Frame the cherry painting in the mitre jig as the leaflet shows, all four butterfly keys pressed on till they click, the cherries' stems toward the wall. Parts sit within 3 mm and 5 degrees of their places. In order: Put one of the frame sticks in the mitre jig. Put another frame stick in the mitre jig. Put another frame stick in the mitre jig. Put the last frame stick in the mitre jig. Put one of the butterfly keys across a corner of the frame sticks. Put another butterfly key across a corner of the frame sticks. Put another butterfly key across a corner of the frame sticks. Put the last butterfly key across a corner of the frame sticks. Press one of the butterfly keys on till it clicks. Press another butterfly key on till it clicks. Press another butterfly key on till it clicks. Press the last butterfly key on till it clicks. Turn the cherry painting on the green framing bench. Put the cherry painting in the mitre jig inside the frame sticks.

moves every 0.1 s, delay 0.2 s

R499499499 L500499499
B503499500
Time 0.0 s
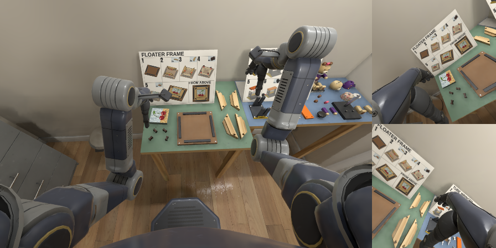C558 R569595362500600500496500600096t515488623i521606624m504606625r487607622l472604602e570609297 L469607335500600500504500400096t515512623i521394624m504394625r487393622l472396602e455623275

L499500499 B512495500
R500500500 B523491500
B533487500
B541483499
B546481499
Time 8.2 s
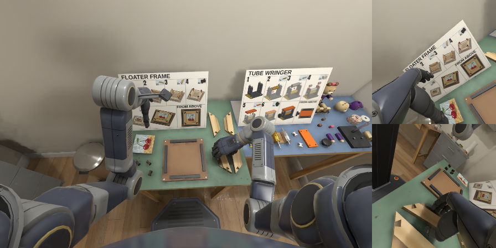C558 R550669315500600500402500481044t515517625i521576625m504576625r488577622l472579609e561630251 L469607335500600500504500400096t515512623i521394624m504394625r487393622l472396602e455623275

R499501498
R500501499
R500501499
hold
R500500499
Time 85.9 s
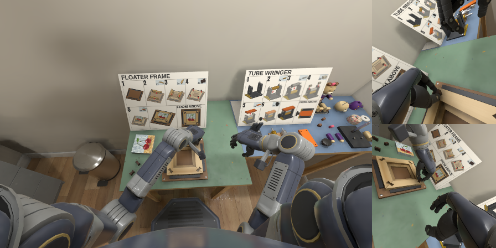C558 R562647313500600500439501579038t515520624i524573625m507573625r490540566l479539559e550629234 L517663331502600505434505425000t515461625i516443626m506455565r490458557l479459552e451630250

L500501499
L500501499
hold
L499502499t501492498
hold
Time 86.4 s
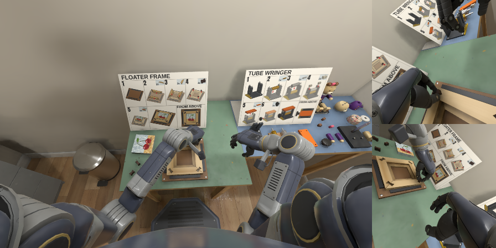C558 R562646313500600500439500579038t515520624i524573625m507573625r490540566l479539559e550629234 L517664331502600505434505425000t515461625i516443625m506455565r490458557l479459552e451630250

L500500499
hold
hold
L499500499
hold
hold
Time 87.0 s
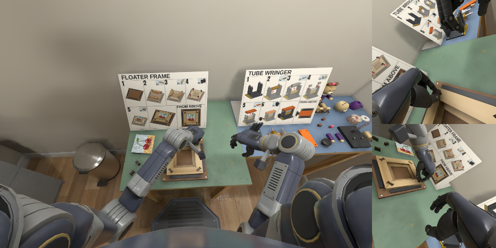C558 R562647314500600500439501579038t515520624i524573625m507573625r490540566l479539559e550629234 L517664331502600505434505425000t515461625i516443625m506455565r490458557l479459552e451630250

Lt501495498i501506498
Lt500499500i500501500
L500499499t500501500i500499500
Lt500503500i500498500
Lt500504500i500497500
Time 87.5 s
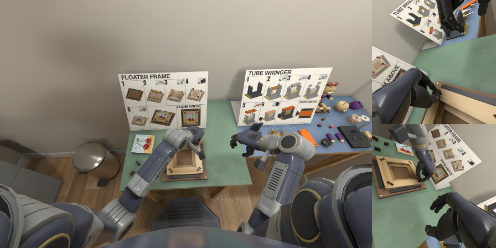C558 R562647313500600500439500579038t515520624i524573625m507573625r490540566l479539559e550629234 L517664331502600505434505425000t515461625i516443626m506455565r490458557l479459552e451630250

Lt500507500i499495500m500500501r500500501l500500501
Lt500507500m500500502r500501504l500502503
Li500498500m500503505l501502503
Lt500503499m500502505l501502503
Lt500500499m500500503r500500502l501501503
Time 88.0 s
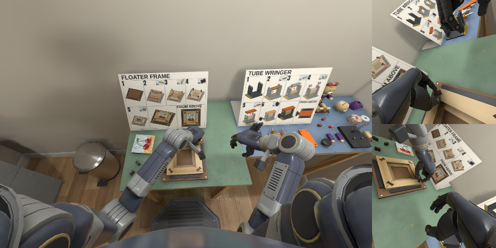C558 R562647313500600500439501579038t515520624i524573625m507573625r490540566l479539559e550629234 L517664331502600505434505425006t515468625i515438626m507455566r490458559l478459554e451630250

Lt500499500m500500502r500500502l500500502
Lm500500502r500500502l500500502
L499499499m500500502r500500502
L499496499m500500502r500500502l500500502
L499492499m500500502r500500502
L499486500m500500502
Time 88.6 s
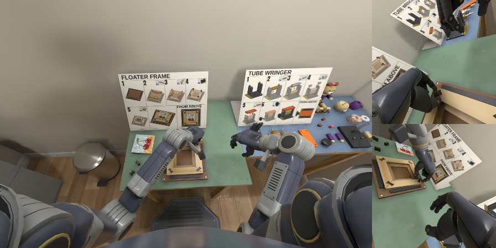C558 R562647313500600500439501579038t515520624i524573625m507573625r490540566l479539559e550629234 L517664331502600505434505425007t515469625i516437626m507457572r490459564l479461558e451630250

L497482498500501500500r500501501
L490480493500505500500
L481481487500509500500t500503500i499498500
L472488482500513500500
L467494480500517501500
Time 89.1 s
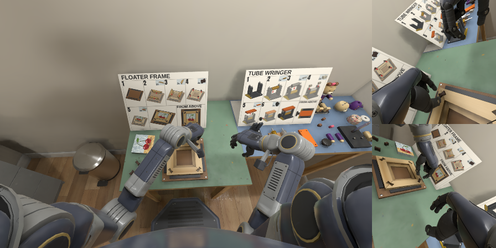C558 R562647313500600500439501579038t515520624i524573625m507573625r490540566l479539559e550629234 L515656330502600505432505427007t515469625i516437626m507457574r490460566l478461560e451630250

L465497479499518501500
L466498479499518500500
L467500480499519500500
L467502480499519501500
L466503479499518501500
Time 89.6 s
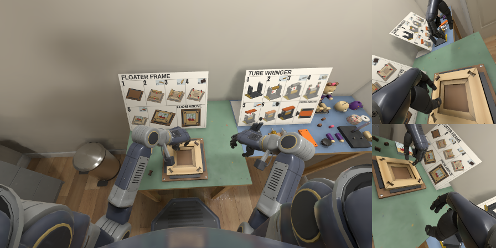C558 R562646313500600500439500579038t515520624i524573625m507573625r490540566l479539559e550629235 L498652319503600504413505451011t515472625i515435626m507457574r490460566l478461560e449630239

L466503479499518501500
L466503479499518501500
L466504479499518501500
L466506479498519501500
L467510479498519501500
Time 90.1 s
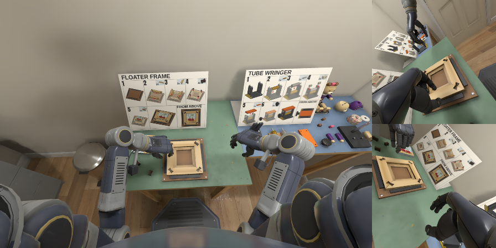C558 R562646314500600500439500579038t515520624i524573625m507573625r490540566l479539559e550629235 L479654308503600503401504483011t515472625i515435626m507457574r490460566l478461560e451630235

L472515482499518501500
L479518485499516501500
L487519490499512501500
L494518494499508501500
L498513496
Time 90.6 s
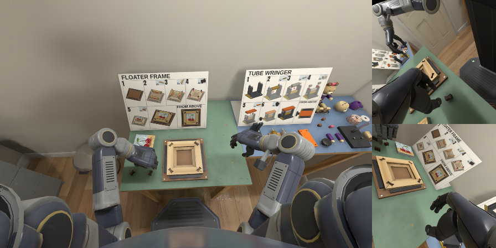C558 R562646314500600500439501579038t515520624i524573625m507573625r490540566l479539559e550629235 L464660298503600501401503517011t515472625i515435626m507457574r490460566l478461560e452630236

L500507497
L500503498500500500500
hold
hold
L501503500
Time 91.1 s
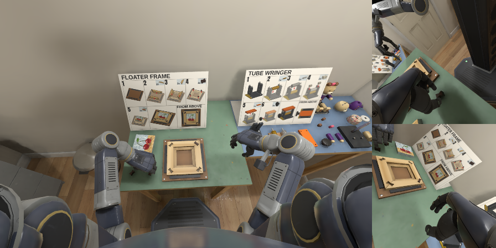C558 R562646314500600500439501579038t515520624i524573625m507573625r490540566l479539559e550629235 L462666296503600500403503524011t515472625i515435626m507457574r490460566l478461560e452630235

L502507501
L501509500499500500500
L500508499
L500506499
L500505498
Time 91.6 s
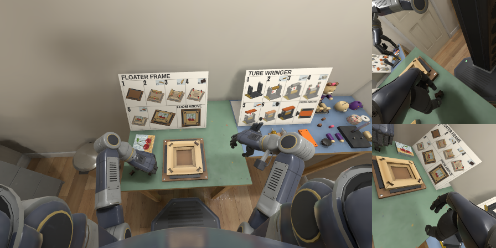C558 R562646314500600500439501579038t515520624i524573625m507573625r490540566l479539559e550629235 L462669297503600499403503524011t515472625i515435626m507457574r490460566l478461560e452630236

hold
hold
L500500500t500494500i501506500
Lt500493500i501507500
Li501507500
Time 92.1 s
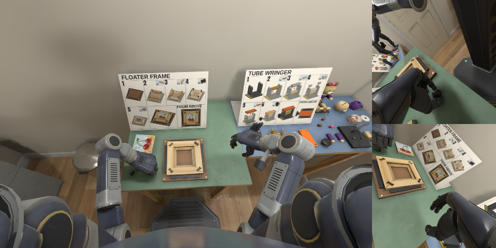C558 R562646314500600500439501579038t515520624i524573625m507573625r490540566l479539559e550629235 L462671297503600499403503524011t515472625i515435626m507457574r490460566l478461560e452630235

Lt500494500i501507500
Lt500495500i501507500
Lt500495499i501507499
hold
Lt501492497i501509497m500500497r500500498l501499498
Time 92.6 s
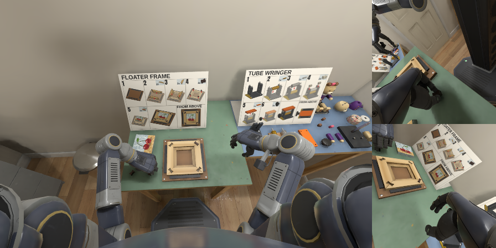C558 R562646314500600500439501579038t515520624i524573625m507573625r490540566l479539559e550629235 L462671297503600499403503524000t515464625i516444627m507457574r490460566l478461560e452630235

Lr500500497
Lt501490497i501510497m500500497l501500497
Lm500500497r500500497l500500497
hold
Lm500500497r500500497l500500498
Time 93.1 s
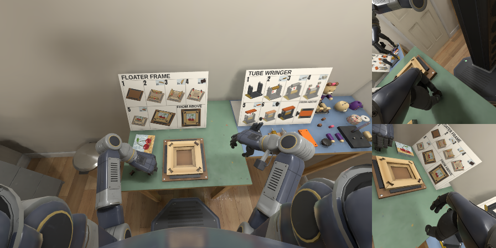C558 R562646314500600500439501579038t515520624i524573625m507573625r490540566l479539559e550629235 L462671297503600499403503524000t515464625i516446626m507457571r490460563l479461557e452630235

Lm500500497r500500497l500499498
hold
Lm500500497r500499498l500499498
hold
hold
Lm500499499r499499499l500499499
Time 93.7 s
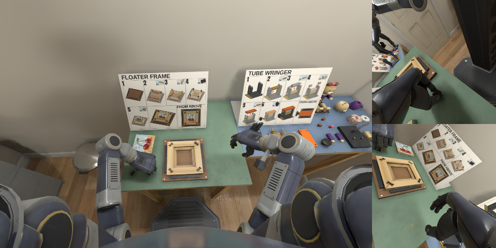C558 R562646314500600500439501579038t515520624i524573625m507573625r490540566l479539559e550629235 L462671297503600499403503524000t515464625i516446626m507457566r490460559l479460553e452630235

hold
Le504500501
hold
hold
hold
hold
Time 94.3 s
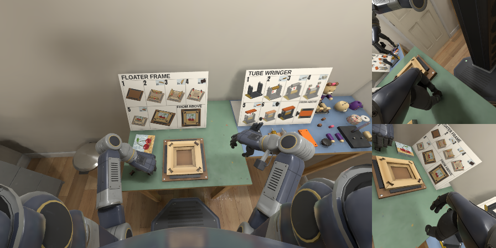C558 R562646314500600500439501579038t515520624i524573625m507573625r490540566l479539559e550629235 L462671297503600499403503524000t515464625i516446626m507456564r490459557l478459552e453630235

Le505500501
hold
hold
hold
Le505500501
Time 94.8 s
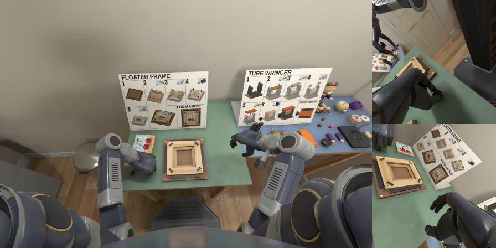C558 R562647314500600500439501579038t515520624i524573625m507573625r490540566l479539559e550629235 L462671297503600499403503524000t515464625i516446626m507456564r490459557l478459552e454630236

hold
Le507500502
hold
Le509499502
L500498499
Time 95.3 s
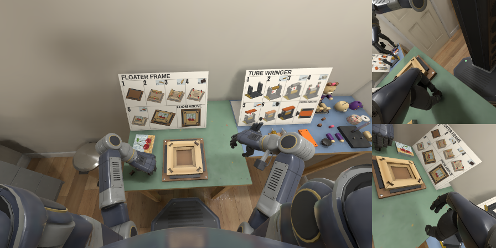C558 R562646314500600500439501579038t515520624i524573625m507573625r490540566l479539559e550629235 L462671297503600499403503524000t515464625i516446626m507456564r490459557l478459552e457630236

L500494500500502500500
L500488500500504500500
L500481501501504500500
L500477500501505500500e466501502
L504478505500506500500
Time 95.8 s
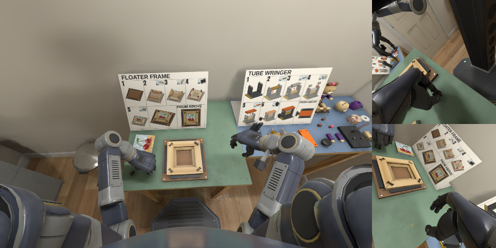C558 R562647314500600500439501579038t515520624i524573625m507573625r490540566l479539559e550629234 L462668297502600499404503527000t515464625i516446626m507456564r490459557l478459552e455630237

L509482513499506499500
L516484522500507498500e442485536
L521490529500507499500
L524495532500507499500
L525498533501508498500
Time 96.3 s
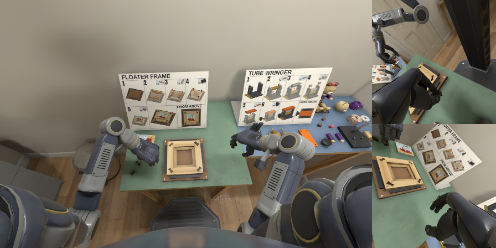C558 R562646314500600500439501579038t515520624i524573625m507573625r490540566l479539559e550629235 L468657304502600498408503539000t515464625i516446626m507456564r490459557l478459552e427627246

L525501533501508498500
L525503533501507499500
L523505532502507499500
L520509527502507498500
L515511519501506498500
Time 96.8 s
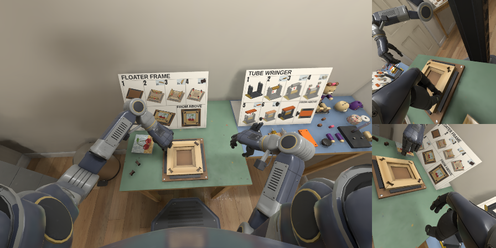C558 R562646313500600500439501579038t515520624i524573625m507573625r490540566l479539559e550629234 L481658322503600497415504552000t515464625i516447626m507456564r490459557l478459552e421617273

L508510510501505499500t502490497i501508497r500499500
L503507504501503500500
hold
hold
hold
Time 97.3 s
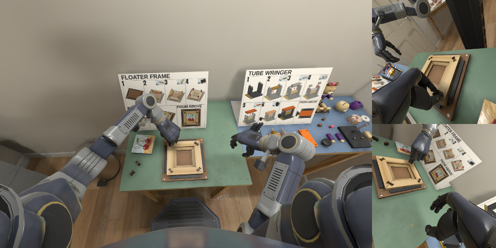C558 R562646313500600500439501579038t515520624i524573625m507573625r490540566l479539559e550629234 L486663329504600498420504560000t515464625i516446626m507456564r490458557l478459552e426612285

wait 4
L501500499
hold
hold
hold
L498499499500501499500
L497500498499502498500
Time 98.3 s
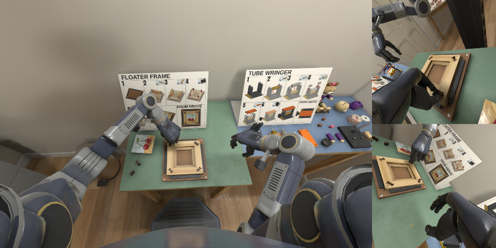C558 R562646313500600500439501579038t515520624i524573625m507573625r490540566l479539559e550629234 L486663330504600498420504560000t515463625i516446626m507456564r490458557l478459552e426612285

hold
L499501499500501500500
hold
hold
hold
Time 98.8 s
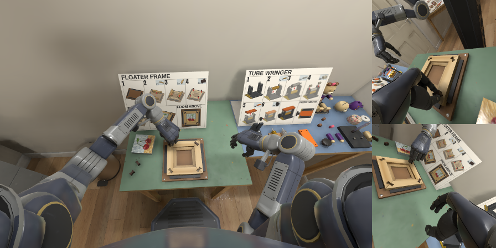C558 R562646313500600500439501579038t515520624i524573625m507573625r490540566l479539559e550629234 L485663329505600497421506562000t515463625i516446626m507456564r490458557l478459552e426612285

hold
L500500499
hold
L500501499
L500501499
L500501499
L500501499
L500501499
hold
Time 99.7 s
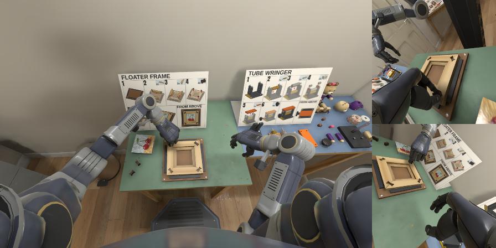C558 R562646313500600500439501579038t515520624i524573625m507573625r490540566l479539559e550629234 L485664329505600497422506562000t515463625i516446626m507456564r490458557l478459552e426612285

L500501498
hold
L500499499
hold
hold
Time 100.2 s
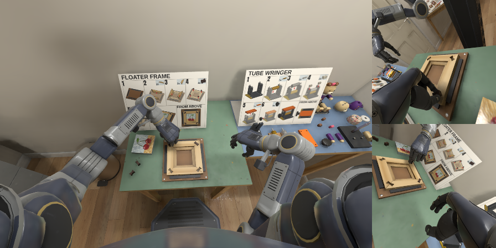C558 R562646313500600500439501579038t515520624i524573625m507573625r490540566l479539559e550629234 L485664329505600498422506562000t515463624i516446626m507456564r490458557l478459552e426612285

hold
hold
hold
Lt502493498i501507498
Lt500498499i500502499
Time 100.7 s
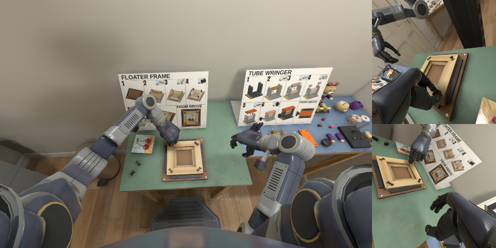C558 R562646313500600500439501579038t515520624i524573625m507573625r490540566l479539559e550629234 L485664329505600497422506562000t515463624i516446626m507456564r490458557l478459552e426612285

Lt500501500i500499500
Lt500502500i500498500
Lt500503500i499497500
Lt500504500i499496500
Lt500507500i499492499m500501503r500502503l500501502
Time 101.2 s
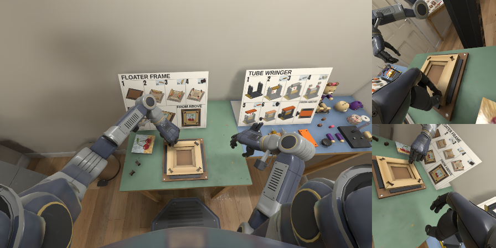C558 R562646313500600500439501579038t515520624i524573625m507573625r490540566l479539559e550629234 L485664329505600497422506562001t515465625i516444626m507456564r490458557l478459552e426612285

Lt500503500i499494499m500502504r501503504l501503503
Lm500501507r500501506l500501503
hold
Lm499499504r500499503l500500502
Lm499500502r500500502
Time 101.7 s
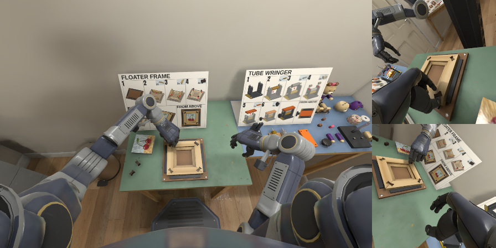C558 R562646313500600500439501579038t515520624i524573625m507573625r490540566l479539559e550629234 L485664329505600497422506562008t515470625i515437625m507457570r490460562l478460555e426612285

L500499499m500500502r500500502
L500495499l500500502
L499490499r500500501
L497481498m500499501
L493475494t500502500i500498500l501500501
L482479485l501500501
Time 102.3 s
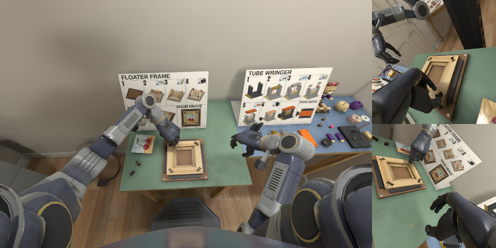C558 R562646313500600500439501579038t515520624i524573625m507573625r490540566l479539559e550629234 L485662329505600497422506562009t515470625i515436625m507457574r490460566l478461558e426612285

L471487476500499501500i500499500
L464493472e481510468
L462497471500499501500e475503468
L461500470e468495469
L461502470e465489469
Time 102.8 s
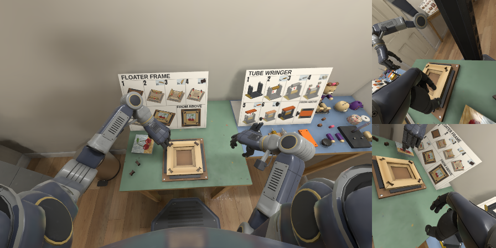C558 R562646313500600500439500579038t515520624i524573625m507573625r490540566l479539559e550629234 L474653321505600498421505561012t515472625i515435625m507456574r490460566l479461559e419615275

L461503471500500501500e464484469
L462504471e466481469
L463508471499499501500e474485467
L465513473499499501500e479485469
L476520481
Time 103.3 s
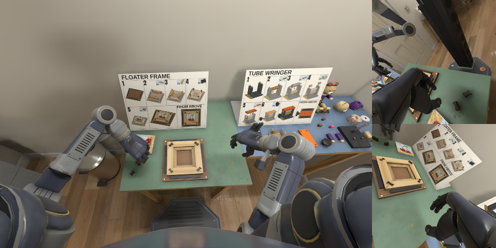C558 R562646313500600500439501579038t515520624i524573625m507573625r490540566l479539559e550629234 L452654305503600499420503560012t515472625i515435625m507456574r490460566l479461559e400609256

L488525490500500501500e498499489
L496522496
L499514498
L500506498
hold
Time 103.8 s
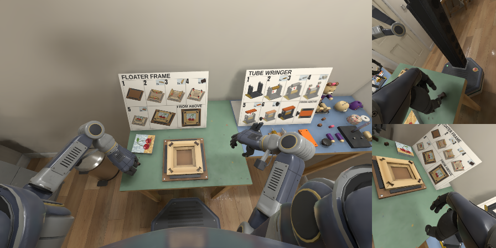C558 R562646314500600500439501579038t515520624i524573625m507573625r490540566l479539559e550629235 L441664297502600499420502559012t515472625i515435625m507456574r490460566l479461559e396606246

hold
hold
L502503501
L503507502
L503508500
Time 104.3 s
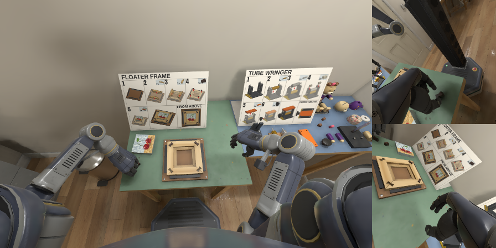C558 R562646314500600500439501579038t515520624i524573625m507573625r490540566l479539559e550629235 L441666297502600499420502559012t515472625i515435625m507456574r490460566l479461559e396607246

L501507499
L500505499
L500503499
L501502500
hold
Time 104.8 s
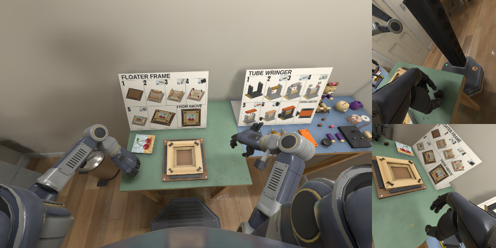C558 R562646313500600500439501579038t515520624i524573625m507573625r490540566l479539559e550629235 L442670297502600499420502559012t515472625i515435625m507456574r490460566l479461559e397608246

hold
L500499499t500495500i500503500
Lt500494500i500504500
Lt500494500i500504500
Lt500495500i500505500
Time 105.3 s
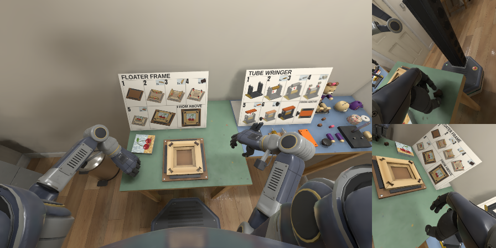C558 R562646313500600500439501579038t515520624i524573625m507573625r490540566l479539559e550629235 L442670297502600499420502559009t515470625i515436625m507456574r490460566l479461559e397608247

Lt500495500i500505500
Lt500495500i500505500
Lt500495500i500505500
Lt500498499i500502499
Lt501495498i501505498m500500498r500500498l500500499
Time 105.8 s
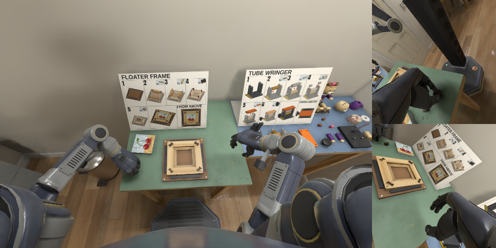C558 R562646313500600500439501579038t515520624i524573625m507573625r490540566l479539559e550629235 L442670297502600499420502559000t515463625i516442626m507456574r490460566l479461559e397608247

Lm500500497r500500497l500500497
Lt501493498i501507498m500500497
Lm500500497r500500497
Lm500500497r500500497l500499498
Lm500500497
Lm500500497r500499498l500499498
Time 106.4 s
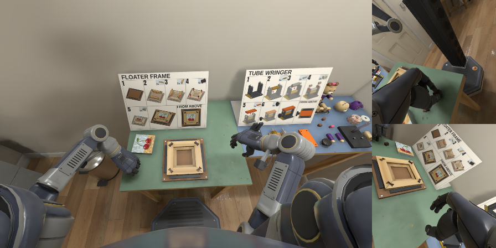C558 R562646313500600500439501579038t515520624i524573625m507573625r490540566l479539559e550629235 L442670297502600499420502559000t515462624i516443625m507456571r490460563l479461556e397608247

Lt500493498m500500497r500499498
Li501507498l500500499
Lt501492498r500499498
L501496499m500500499l500500499
L501491499
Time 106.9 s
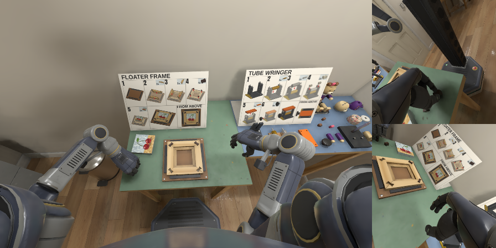C558 R562646313500600500439501579038t515520624i524573625m507573625r490540566l479539559e550629235 L442670297502600499420502559000t515462624i516443626m507456566r490459559l478459554e397608247

L501483499i501508498m500500499
L504476499
L517476500499501501500i501508497m500500499
L531480500
L541485501500501500500e507504518
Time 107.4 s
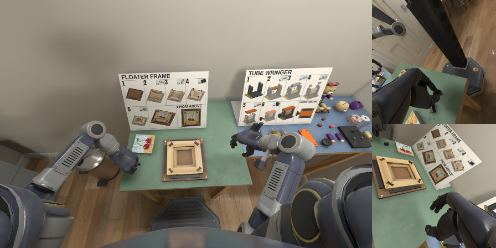C558 R562646313500600500439501579038t515520624i524573625m507573625r490540566l479539559e550629235 L443662297502600499420502559000t515462625i516443626m507456565r490458558l478459553e396607247

L547490501
L550494500
L550497500500501500500
L549499499
L549499500e520506526
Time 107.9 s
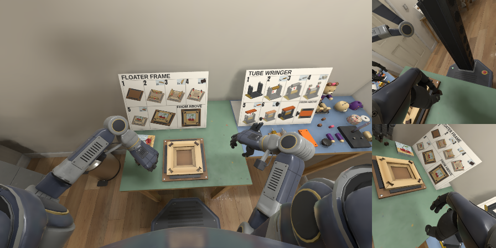C558 R562646313500600500439501579038t515520624i524573625m507573625r490540566l479539559e550629234 L467656298501600498421502561000t515462625i516444625m507456565r490458558l478459553e401610257

L548499500
L548500500500501499500
L548500501
L548500502501501499500
L546501502e527497529
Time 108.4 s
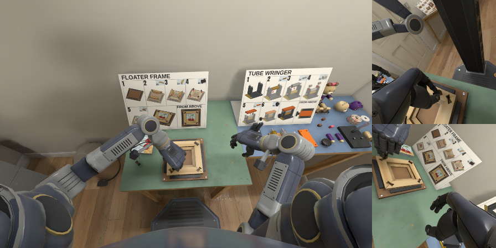C558 R562647313500600500439501579038t515520624i524573625m507573625r490540566l479539559e550629234 L494656298501600497422502562000t515462625i516444625m507456565r490458558l478459553e414614272

L542503502
L533507501
L524510501501501499500
L513510501
L505508500
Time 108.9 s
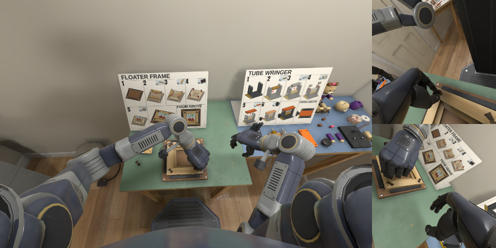C558 R562646313500600499439501579038t515520624i524573625m507573625r490540566l479539559e550629234 L516659299501600498422502563000t515462625i516444625m507456565r490458558l478459553e428613286

L501505499
hold
hold
hold
L499500499
L498501498500499500500
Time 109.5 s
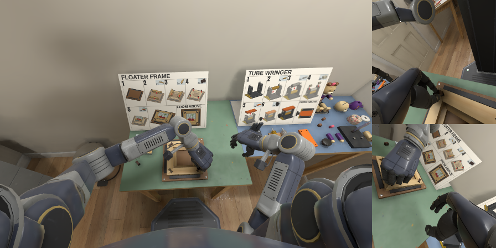C558 R562646313500600500439501579038t515520624i524573625m507573625r490540566l479539559e550629234 L519662299502600498423502564000t515462625i516444625m507456565r490458558l478459553e432613287

L498502498
L499502498
hold
hold
hold
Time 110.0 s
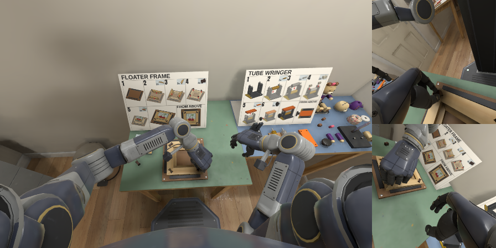C558 R562646313500600500439501579038t515520624i524573625m507573625r490540566l479539559e550629234 L519663299502600498422502563000t515462625i516444625m507456565r490458558l478459553e431614286

L500500500
L500500501
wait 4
L500500498500498500500
hold
L500501499
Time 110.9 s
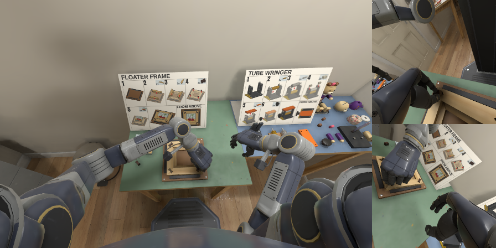C558 R562646313500600500439501579038t515520624i524573625m507573625r490540566l479539559e550629234 L519663299502600498422502563000t515462625i516444625m507456565r490458558l478459553e431614286

hold
L499501499
L499502499
hold
L500501499
